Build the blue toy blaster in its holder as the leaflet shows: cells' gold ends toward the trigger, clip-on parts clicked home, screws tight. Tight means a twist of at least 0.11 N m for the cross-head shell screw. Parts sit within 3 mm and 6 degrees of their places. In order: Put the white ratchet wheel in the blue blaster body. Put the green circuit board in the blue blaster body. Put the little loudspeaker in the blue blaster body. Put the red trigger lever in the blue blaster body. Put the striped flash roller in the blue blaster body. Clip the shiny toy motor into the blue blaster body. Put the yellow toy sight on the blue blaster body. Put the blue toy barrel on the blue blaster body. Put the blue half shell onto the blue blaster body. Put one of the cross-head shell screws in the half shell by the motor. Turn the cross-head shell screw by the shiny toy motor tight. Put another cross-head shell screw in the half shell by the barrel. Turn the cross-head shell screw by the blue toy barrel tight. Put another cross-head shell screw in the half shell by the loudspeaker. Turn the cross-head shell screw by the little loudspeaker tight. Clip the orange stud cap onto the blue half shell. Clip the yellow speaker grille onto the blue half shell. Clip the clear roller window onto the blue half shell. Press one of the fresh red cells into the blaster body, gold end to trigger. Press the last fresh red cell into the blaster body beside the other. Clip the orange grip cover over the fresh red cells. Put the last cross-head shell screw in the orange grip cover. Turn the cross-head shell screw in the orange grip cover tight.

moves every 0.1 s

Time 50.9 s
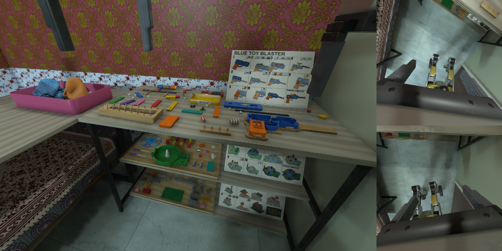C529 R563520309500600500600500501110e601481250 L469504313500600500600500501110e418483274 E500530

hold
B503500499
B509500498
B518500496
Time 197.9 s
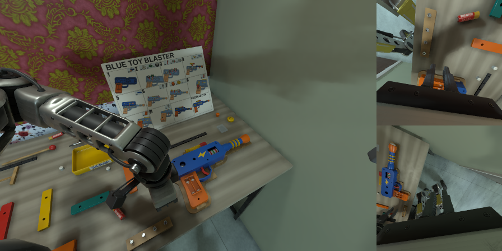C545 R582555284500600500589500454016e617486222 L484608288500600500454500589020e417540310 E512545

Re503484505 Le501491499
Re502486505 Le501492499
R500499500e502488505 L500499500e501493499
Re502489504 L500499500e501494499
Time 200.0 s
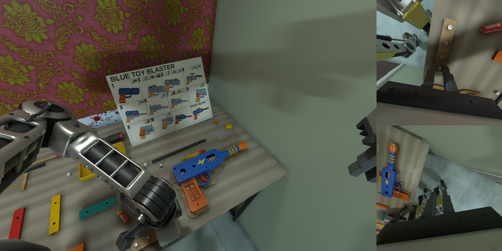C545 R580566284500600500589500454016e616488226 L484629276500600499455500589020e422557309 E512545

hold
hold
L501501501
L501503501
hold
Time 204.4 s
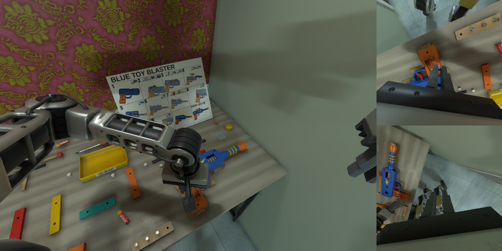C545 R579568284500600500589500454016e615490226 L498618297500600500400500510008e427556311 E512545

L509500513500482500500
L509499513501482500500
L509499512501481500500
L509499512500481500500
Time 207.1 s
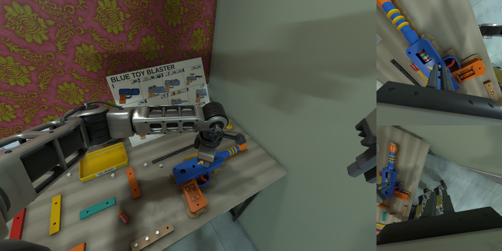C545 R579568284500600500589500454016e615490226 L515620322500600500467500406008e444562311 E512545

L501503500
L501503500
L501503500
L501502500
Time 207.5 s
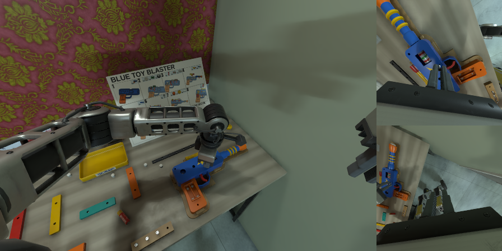C545 R579568284500600500589500454016e615490226 L516622322500600500467500406008e445562311 E512545

L500502499
hold
hold
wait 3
L499501501
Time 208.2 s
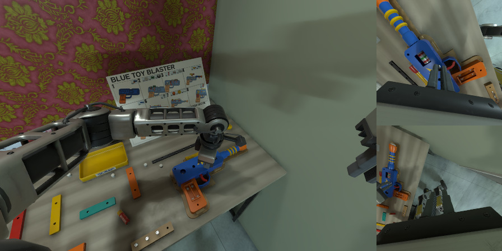C545 R579568284500600500589500454016e615490226 L516622321500600500467500406008e445563311 E512545

hold
L500502500
L501502500
L501502500
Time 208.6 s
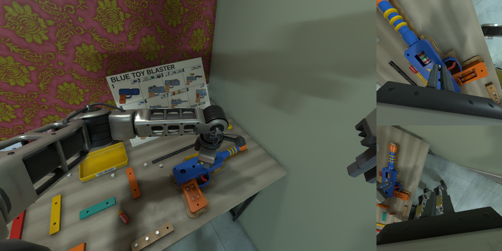C545 R579568284500600500589500454016e615490226 L516623322500600500467500406008e445563311 E512545

hold
L500501500
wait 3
L499501499
L499503499
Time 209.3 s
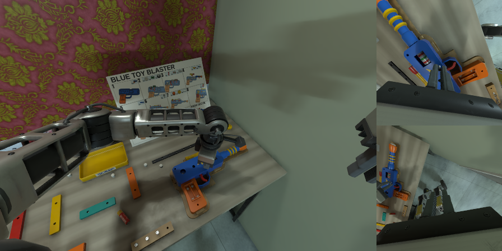C545 R579568284500600500589500454016e615490226 L516623322500600500467500406008e445563311 E512545

L499504500
L500504500
L500504500
L500503500
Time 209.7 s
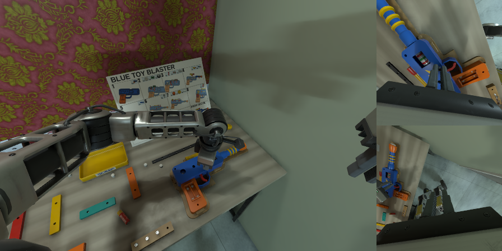C545 R579568284500600500589500454016e615490226 L515625321500600500467500406008e445564310 E512545

L500503500
L500503500
L500503500
L500502500
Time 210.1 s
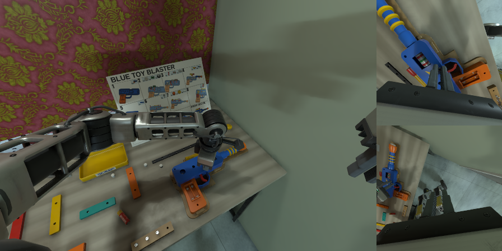C545 R579568283500600500589500454016e615490226 L515626321500600500467500406008e445564310 E512545

hold
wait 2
L500502500500521500500
L500502500500544500500
L500502500500552500500
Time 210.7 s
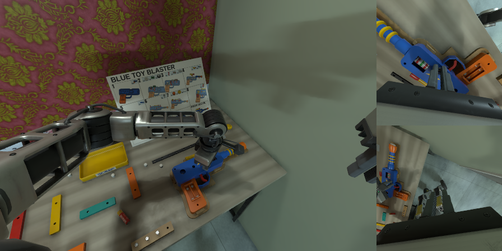C545 R579568284500600500589500454016e615490226 L516626322500600500439500421008e445563311 E512545

L500502500500553500500
L500502500500553500500
L500502500500553500500
L500502500500553500500
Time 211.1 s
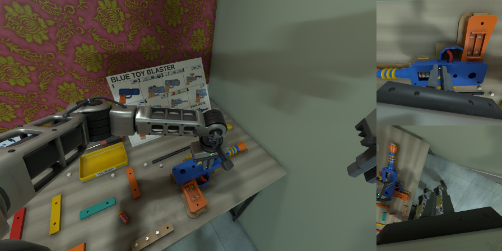C545 R579568284500600500589500454016e615490226 L516626322500600500401500488008e445559313 E512545

L500502500500553500500
L500502500500553500500
L499502500500553500500
L499502500500553500500
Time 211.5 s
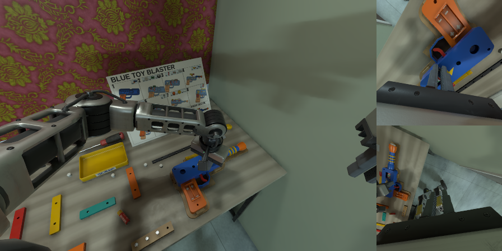C545 R579568284500600500589500454016e615490226 L516626322500600500422500563008e446555314 E512545

L499502500500553500500
L499502500500553500500
L499502500500553500500
L499502501500553501500
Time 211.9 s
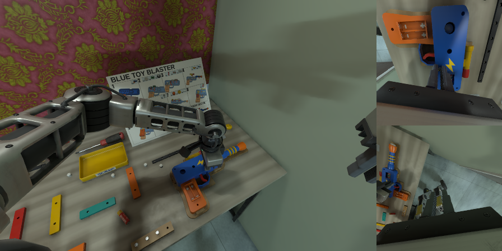C545 R579568284500600500589500454016e615490226 L516626321501600500491500600008e446552315 E512545

L499502501500553501500
L499502501500553500500
L499502500500553500500
L499502500500553500500
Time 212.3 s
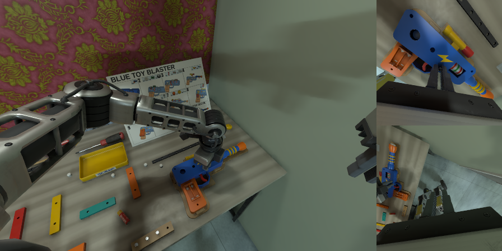C545 R579568284500600500589500454016e615490226 L516626322500600500565500576008e447550316 E512545

L499502501500553500500
L499502501500553500500
L500502500500553500500
L500502500501553500500
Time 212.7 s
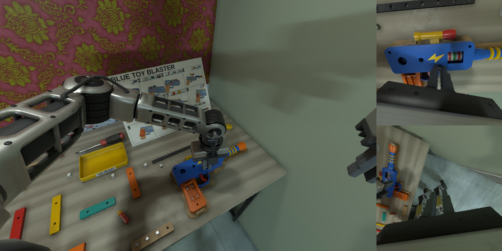C545 R579568284500600500589500454016e615490226 L516626322500600500600500507008e448547316 E512545

L500502500500553500500
L500502500500553500500
L500501500500553500500
L500501500500554500500
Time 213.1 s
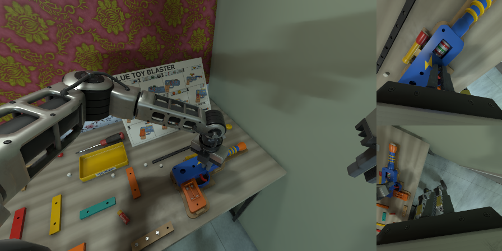C545 R579568284500600500589500454016e615490226 L515626322500600500575500434008e448545317 E512545

L501501500500550500500
L501501500500531500500
hold
hold
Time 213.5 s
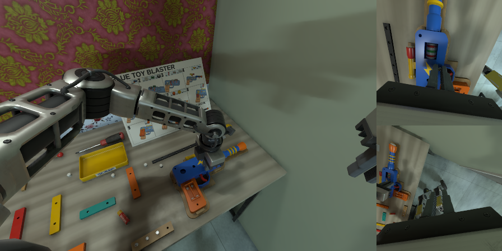C545 R579568284500600500589500454016e615490226 L516626322500600500536500407008e449544317 E512545

hold
L500501500500500500514
L500501500500500500506
hold
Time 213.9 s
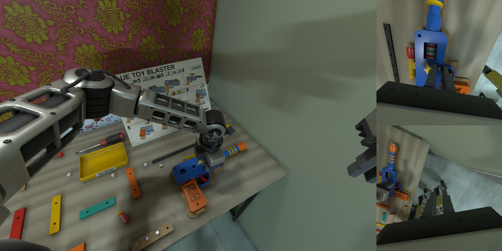C545 R579568284500600500589500454016e615490226 L516626322500600500535500406014e449544317 E512545

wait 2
L501499500
L501498500500488500500
L501498500500466500500e500498500
L500499500500452500500
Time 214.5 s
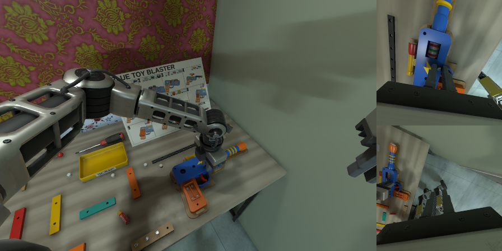C545 R579568284500600500589500454016e615490226 L516626321500600500556500417014e449544317 E512545

L500500500500448500500
L500500500500448500500
L500500500500448500500
L500500500500447500500
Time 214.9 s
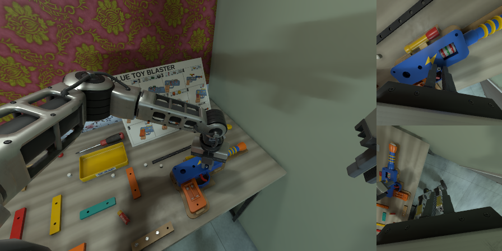C545 R579568284500600500589500454016e615490226 L516626321500600500598500482014e448546316 E512545

L500500500500447500500
L500500500500448500500
L500501500500448500500
L499501500500447500500
